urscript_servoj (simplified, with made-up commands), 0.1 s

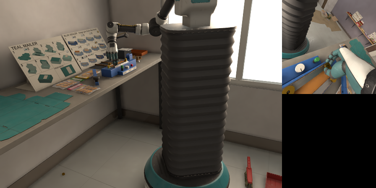R joints 17 32 78 67 -97 -89, 412 -353 866, 0 0 -100, 5 100 0, 17, tips 16 31 123, 23 64 125, 6 64 124, -10 40 65, -21 39 59. Torso joints 459. Base. Camera 394 1232 1277, -9 -92 -38, -99 11 -5
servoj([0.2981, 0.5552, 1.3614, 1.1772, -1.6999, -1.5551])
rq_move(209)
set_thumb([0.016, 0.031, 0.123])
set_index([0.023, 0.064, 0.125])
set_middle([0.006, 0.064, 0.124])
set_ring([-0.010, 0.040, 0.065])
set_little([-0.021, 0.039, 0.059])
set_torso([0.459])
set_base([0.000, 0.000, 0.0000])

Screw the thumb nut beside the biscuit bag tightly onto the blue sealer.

servoj([0.1500, 0.6218, 1.5240, 1.2183, -1.4515, -1.2253])
rq_move(211)
set_thumb([0.015, 0.034, 0.122])
set_index([0.024, 0.064, 0.125])
set_middle([0.006, 0.065, 0.125])
set_ring([-0.010, 0.040, 0.067])
set_little([-0.022, 0.040, 0.060])
set_base([0.000, 0.000, 0.0001])
